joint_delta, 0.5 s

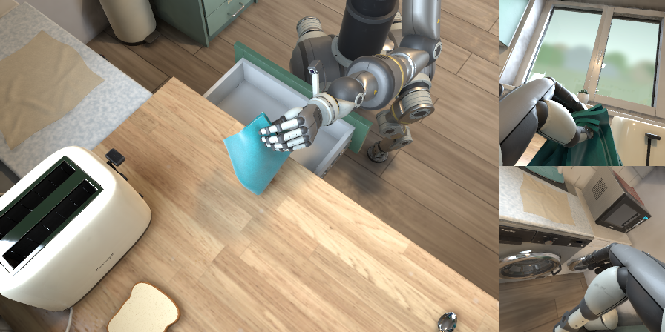R joints 107 23 -92 110 -119 87 -91, 550 23 1115, 1 0 -100, 100 0 1, 81, tips 13 -10 103, 18 89 104, 3 89 105, -11 90 102, -24 88 86. L joints -8 20 47 111 6 -8 72, 439 601 1076, 98 15 -16, 1 -77 -64, 6, tips 9 -27 105, 17 -45 106, 3 -46 107, -11 -40 102, -23 -40 92. Torso joints 265. Camera 481 965 1696, -1 -43 -90, -99 9 -4

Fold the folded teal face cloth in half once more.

L497618512464582407570494t505483494i499510496m501507496r500501500l500500500
